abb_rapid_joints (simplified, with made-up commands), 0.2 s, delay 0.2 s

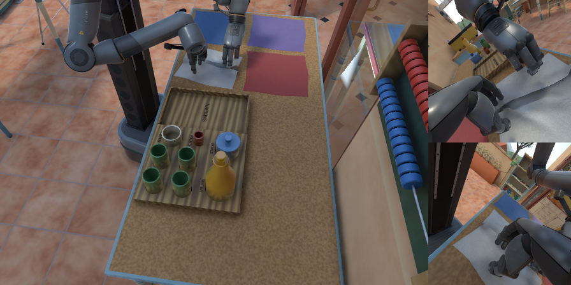R joints -8 39 -30 133 61 -82 -58, 305 -104 47, 0 0 -100, -24 97 0, 36, tips 17 18 124, 26 70 125, 6 70 125, -13 40 67. L joints 17 34 -51 118 44 -63 -16, 410 -13 48, -1 0 -100, -23 97 0, 39, tips 17 -19 124, 26 -77 125, 6 -73 125, -13 -40 66. Torso joints 718. Base. Camera 736 -952 836, -22 54 -81, 92 39 0
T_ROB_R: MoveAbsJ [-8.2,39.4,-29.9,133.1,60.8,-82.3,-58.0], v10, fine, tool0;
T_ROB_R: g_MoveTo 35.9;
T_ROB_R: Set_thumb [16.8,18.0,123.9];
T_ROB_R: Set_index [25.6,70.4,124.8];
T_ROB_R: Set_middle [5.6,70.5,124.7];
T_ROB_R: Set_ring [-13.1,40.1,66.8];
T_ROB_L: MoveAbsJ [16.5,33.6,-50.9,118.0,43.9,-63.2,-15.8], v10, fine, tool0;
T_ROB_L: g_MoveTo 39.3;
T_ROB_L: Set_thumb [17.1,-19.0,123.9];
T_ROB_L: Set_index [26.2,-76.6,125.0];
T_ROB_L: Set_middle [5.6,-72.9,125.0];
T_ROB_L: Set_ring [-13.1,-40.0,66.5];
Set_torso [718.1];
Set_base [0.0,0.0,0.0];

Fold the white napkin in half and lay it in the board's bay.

T_ROB_R: MoveAbsJ [2.3,35.8,-28.2,122.1,65.8,-85.3,-60.5], v300, fine, tool0;
T_ROB_R: g_MoveTo 9.3;
T_ROB_R: Set_thumb [16.8,32.4,124.0];
T_ROB_R: Set_index [24.7,58.9,124.8];
T_ROB_R: Set_middle [5.6,59.0,124.7];
T_ROB_R: Set_ring [-13.4,40.2,66.4];
T_ROB_L: MoveAbsJ [14.3,36.1,-49.5,120.3,43.9,-62.8,-15.4], v50, fine, tool0;
T_ROB_L: g_MoveTo 8.1;
T_ROB_L: Set_thumb [17.1,-35.1,123.4];
T_ROB_L: Set_index [24.5,-58.5,124.6];
T_ROB_L: Set_middle [5.6,-58.9,124.7];
T_ROB_L: Set_ring [-13.2,-39.9,65.9];
